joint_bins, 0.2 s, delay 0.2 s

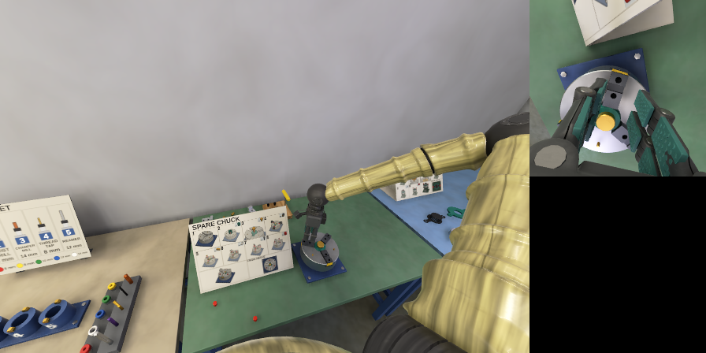R joints 144 64 8 127 90 53 -4, 524 -430 162, 0 0 -100, 78 -63 0, 38. Torso joints 785. Base. Camera 131 -37 832, 76 -33 -57, -40 -92 0

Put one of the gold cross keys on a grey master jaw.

113 118 144 105 145 128 113 86 128 128 128 128
